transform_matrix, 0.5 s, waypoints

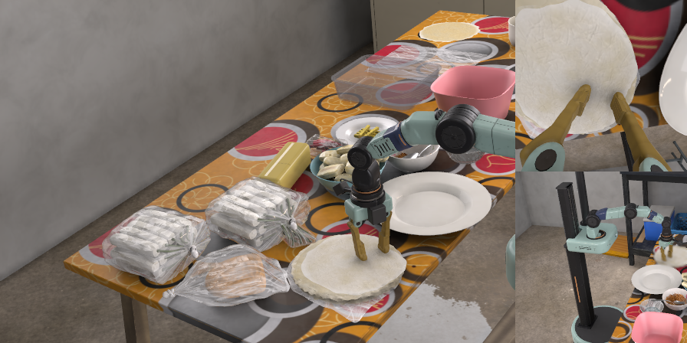R 460 72 769, 0 0 -100, -49 -87 0, 35. Camera -365 1246 1755, 61 -64 -47, -77 -63 -14
matrix: 0.874 -0.487 0.002 0.460 -0.487 -0.874 0.000 0.072 0.002 -0.001 -1.000 0.769; gripper: 0.035

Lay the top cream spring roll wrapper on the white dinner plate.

matrix: 0.870 -0.494 0.001 0.459 -0.494 -0.870 0.000 0.069 0.001 0.000 -1.000 0.769; gripper: 0.000
